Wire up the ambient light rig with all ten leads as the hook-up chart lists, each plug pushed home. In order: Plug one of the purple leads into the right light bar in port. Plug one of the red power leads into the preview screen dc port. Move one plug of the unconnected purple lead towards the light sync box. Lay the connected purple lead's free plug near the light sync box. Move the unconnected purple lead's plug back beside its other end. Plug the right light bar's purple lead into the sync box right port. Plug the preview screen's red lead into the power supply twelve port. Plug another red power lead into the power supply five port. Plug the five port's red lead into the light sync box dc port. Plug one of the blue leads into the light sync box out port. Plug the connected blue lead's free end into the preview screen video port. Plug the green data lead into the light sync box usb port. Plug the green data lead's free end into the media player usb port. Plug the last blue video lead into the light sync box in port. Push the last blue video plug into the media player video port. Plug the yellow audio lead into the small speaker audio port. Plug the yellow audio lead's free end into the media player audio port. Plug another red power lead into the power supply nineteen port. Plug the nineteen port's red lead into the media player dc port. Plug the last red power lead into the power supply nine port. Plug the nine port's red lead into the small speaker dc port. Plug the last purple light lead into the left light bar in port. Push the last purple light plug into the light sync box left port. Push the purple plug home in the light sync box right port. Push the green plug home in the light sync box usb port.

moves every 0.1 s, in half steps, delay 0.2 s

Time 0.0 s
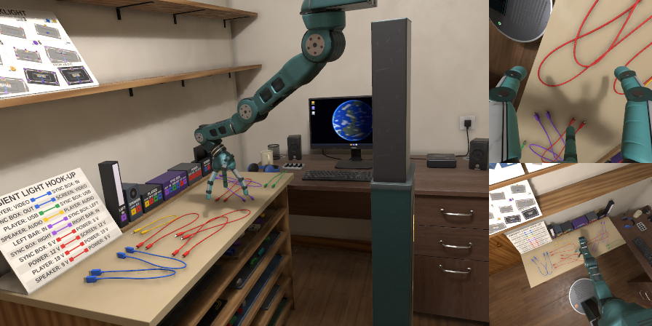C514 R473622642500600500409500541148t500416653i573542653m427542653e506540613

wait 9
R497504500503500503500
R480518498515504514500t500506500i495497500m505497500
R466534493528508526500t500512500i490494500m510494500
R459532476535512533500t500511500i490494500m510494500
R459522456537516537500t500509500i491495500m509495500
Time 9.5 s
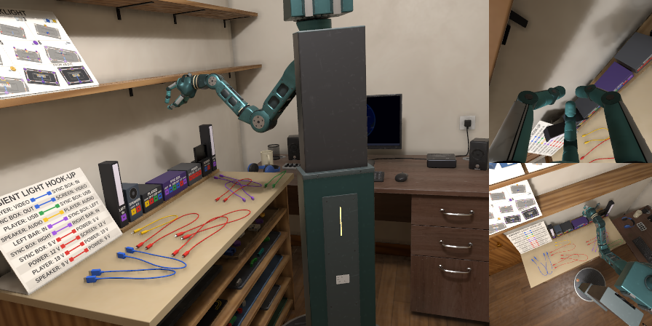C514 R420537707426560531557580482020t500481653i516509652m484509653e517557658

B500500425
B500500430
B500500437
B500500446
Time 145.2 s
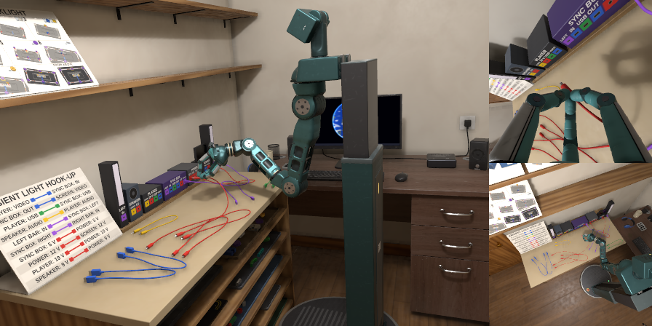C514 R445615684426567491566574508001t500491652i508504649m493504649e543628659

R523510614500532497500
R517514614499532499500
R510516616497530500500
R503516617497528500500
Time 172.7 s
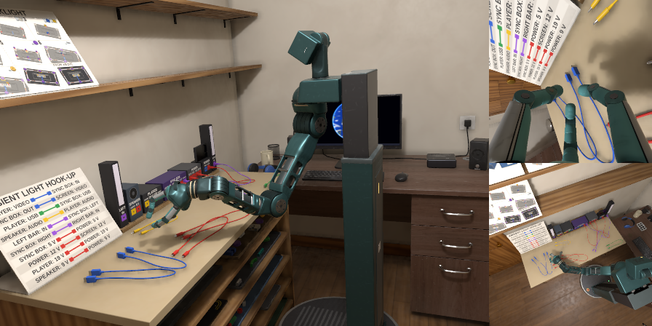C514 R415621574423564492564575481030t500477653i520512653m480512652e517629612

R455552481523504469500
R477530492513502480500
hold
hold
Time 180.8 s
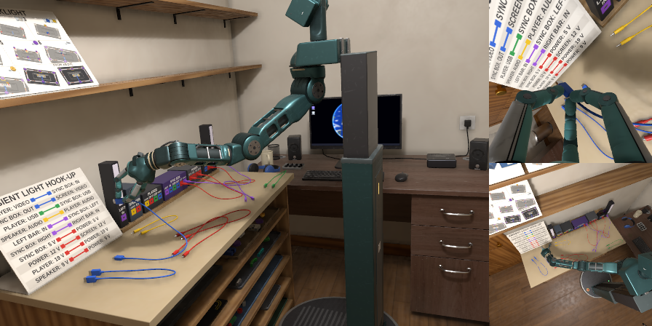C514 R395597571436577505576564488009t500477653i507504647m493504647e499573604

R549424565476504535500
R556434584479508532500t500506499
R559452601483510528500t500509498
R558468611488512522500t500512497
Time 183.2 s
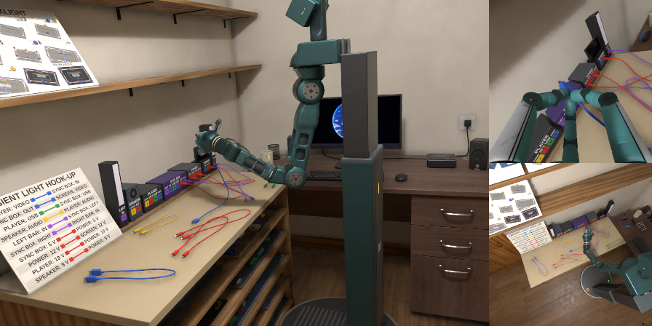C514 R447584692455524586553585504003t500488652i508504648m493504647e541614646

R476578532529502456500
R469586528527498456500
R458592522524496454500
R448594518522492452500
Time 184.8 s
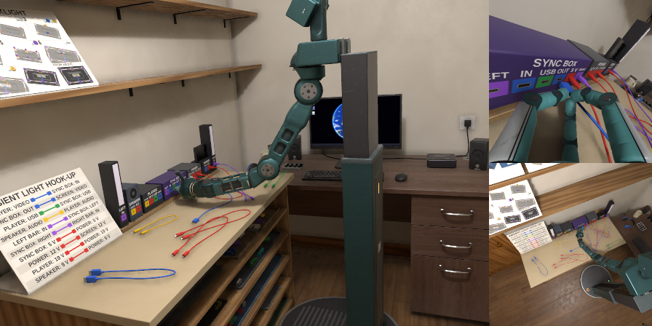C514 R420634709468519593595505531003t500488652i508505648m493504647e517604652

R507500498503490506500
R507498498504490504500
R506500500504488504500
R506500500504488504500
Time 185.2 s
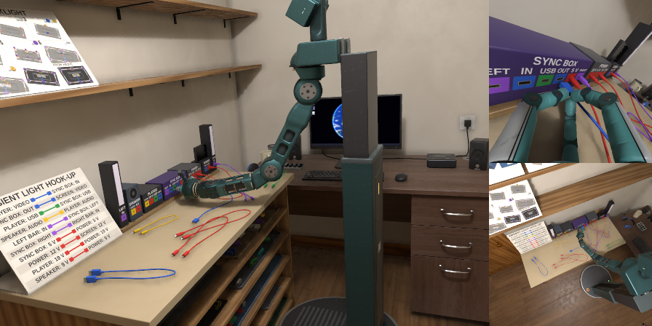C514 R420634709462516591592507537003t500488652i508504648m492504647e521606653

R506500500504490504500
R503500500503492503500
R496498502
R490500505
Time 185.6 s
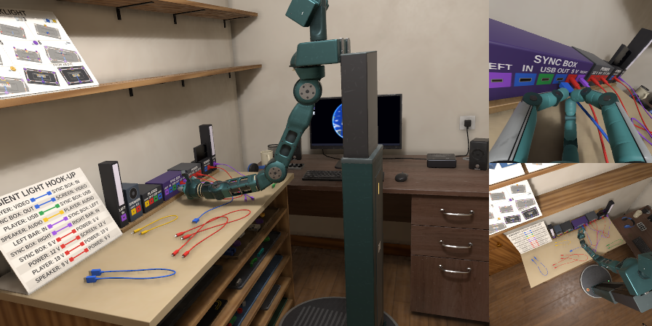C514 R421634708454512588589509545003t500488652i508504648m492504647e525608654

R487500505
R487500505
R489498503
R485498505
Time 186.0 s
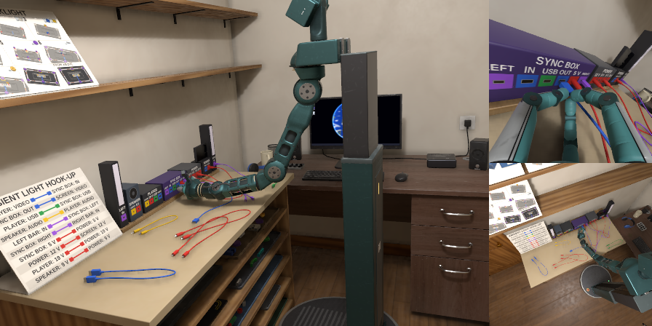C514 R420634709453511587588509547003t500488652i508504648m492504647e524608654

R480498506
R479498508
R482498508
R497504500t500487504
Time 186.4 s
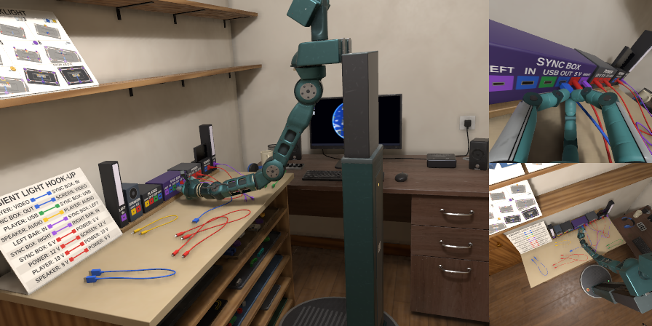C514 R419634709453511587588509546003t500490650i508505648m492505647e522607655

Rt500481506
Rt500476506
R496498502t500494502
Rt500507498
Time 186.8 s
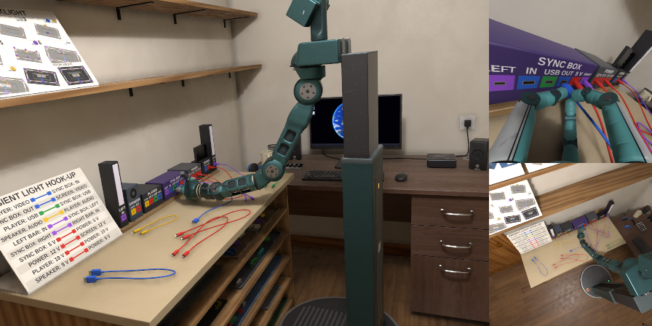C514 R419635709453511588588509546009t500481653i508505647m492505647e522607655

Rt500513497
hold
hold
R496498502
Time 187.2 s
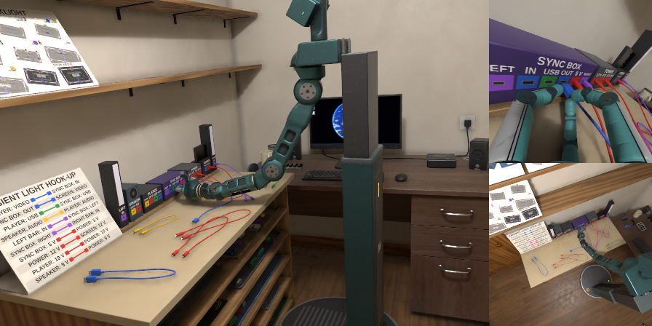C514 R419635709453511587588509546010t500479654i508505647m492505647e522607655

R497496503
R495496506
R492498506
R489496506
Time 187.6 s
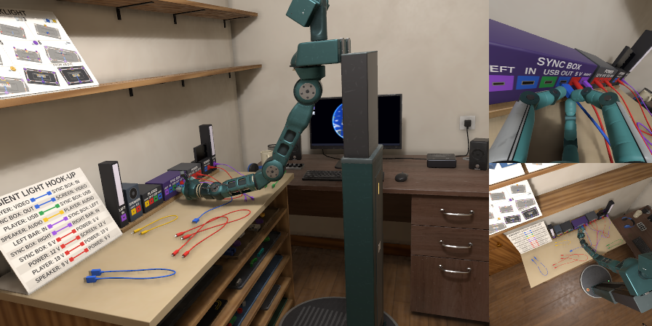C514 R419634710453511587588509547007t500483653i508505647m492505647e522607655

R486496506
R483496506500500500500
R482498508
R479498508
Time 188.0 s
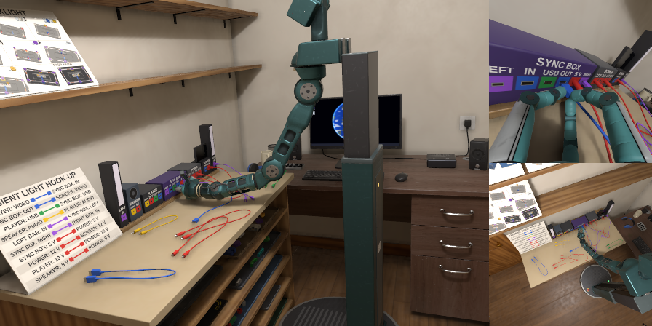C514 R419634710453511588588509546008t500483653i508505647m492505647e521607655

R494504503500500500500
Rt500501500
hold
hold
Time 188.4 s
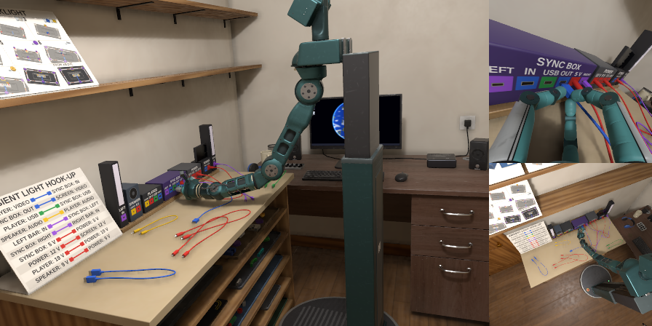C514 R419634710454511588589509546008t500483653i508505647m492505647e521606655

hold
hold
R499500501
R504500498
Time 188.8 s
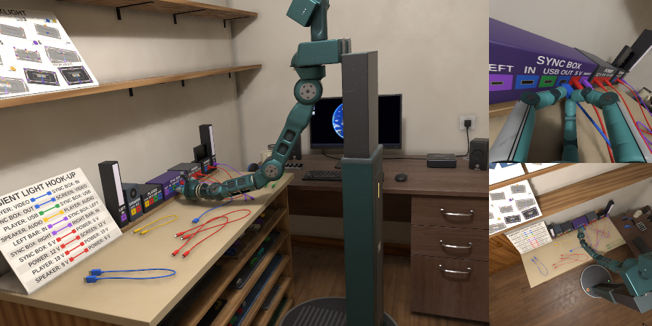C514 R419635710454511588589509546007t500484653i508505647m492505647e521606655

R508500497
R510498495
R508498497
hold
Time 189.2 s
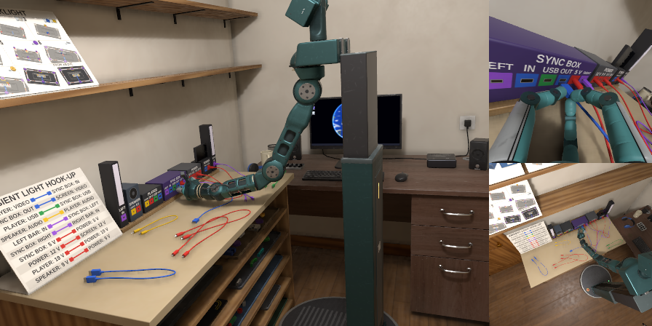C514 R419635710453511588588509546007t500484653i508505647m492505647e523607654

hold
hold
R500500500500502500500
R500498500501504501500
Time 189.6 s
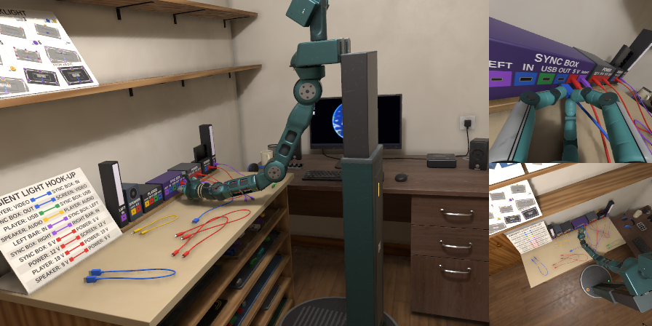C514 R421635709453511588588509546007t500484653i508505647m492505647e524608654

R500498500501506501500
R500496500503508503500
R497496500
R492498503501504501500
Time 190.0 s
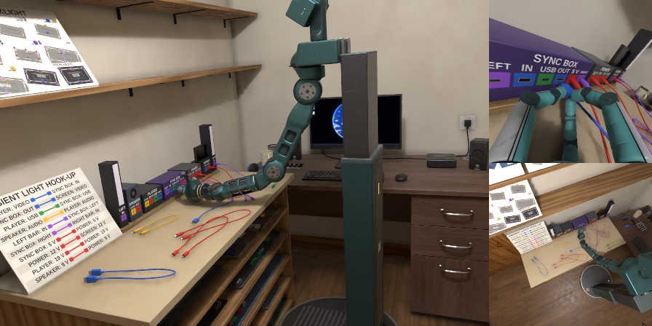C514 R421635709456510589590509544007t500484653i508505647m492505647e523607654

R490500505500502500500
R490500505
R490500505
R490500505
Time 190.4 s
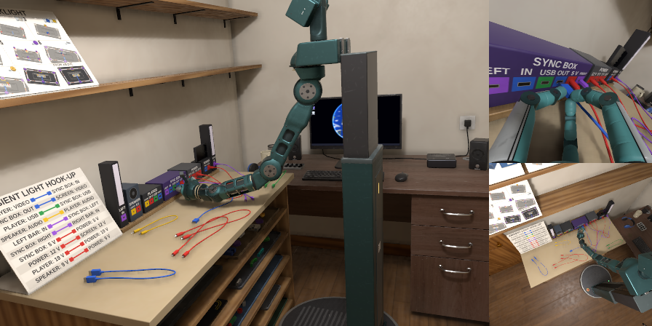C514 R419634710458509591591509541007t500484653i508505647m492505647e520606654

R487500505
R485500508t500501499
R482500508
R483500506t500502499
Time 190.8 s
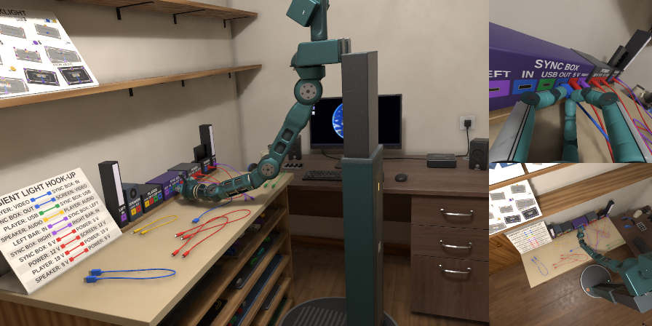C514 R418634710459509591591509541007t500484653i508505647m492505647e517604655

R483500506t500503499
R483500506
R497502500500500500500t500503498
hold
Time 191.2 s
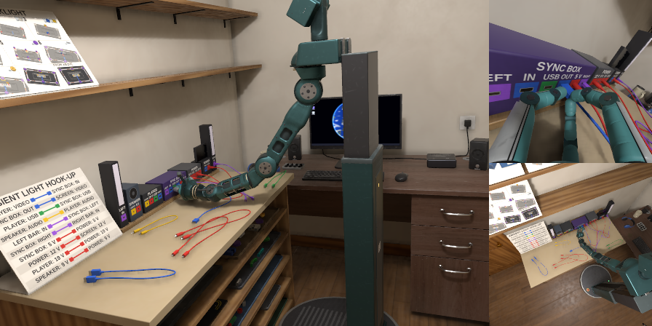C514 R417634711459508591591509540006t500484652i508505647m492505647e515603655

R496504502499498499500t500499500
Rt500499501
R496500502t500499502
Rt500499502
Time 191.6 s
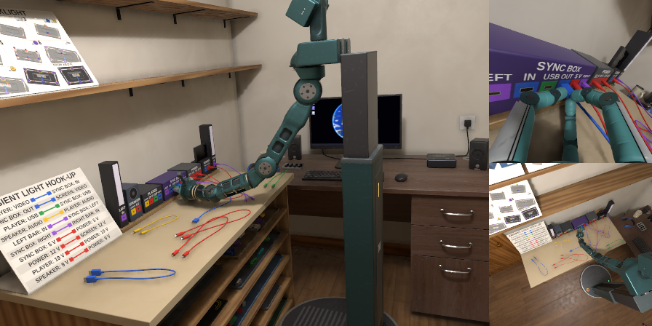C514 R417634711459508591591509540006t500485652i508505647m492504647e515603655

Rt500495500i508504505m492504505
R496500502t500494499i514508507m486508507
R499498499t500494499i516509507m484509507
R505496488t500498500i510506504m490506504
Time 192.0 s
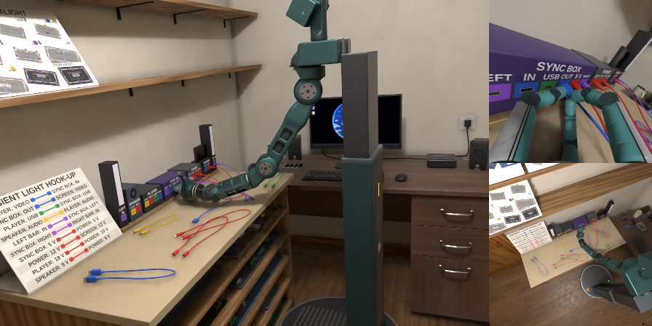C514 R417634711459509591591509541007t500483653i508505647m492505647e516603655

R512494475499500501500i501501500m499501500
R517488467487500505500t500501500i497498499m503498499
R516482468478500509500t500501500
R503490500486500512500m502499499
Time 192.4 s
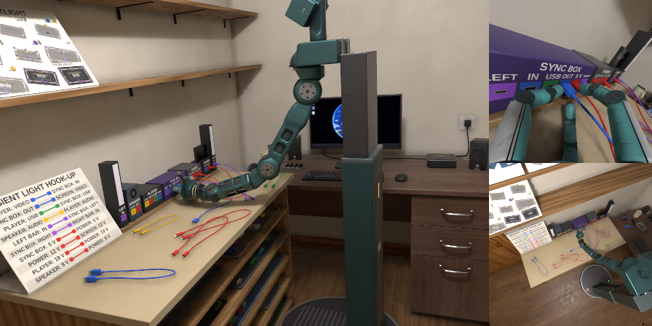C514 R418634708458509590591510541032t500478653i522513654m478512654e518605654

R490500537499502513500
R491498533484506526500
R499488504459508544500
R508478486444508552500
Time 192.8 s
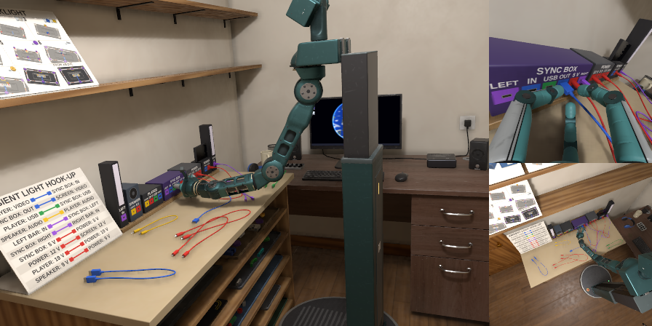C514 R419632708458514590590521539027t500479653i519511653m482511653e520606653

R513476480440506553500
R513478480440504553500
R511480483441504552500
R509482481441504552500
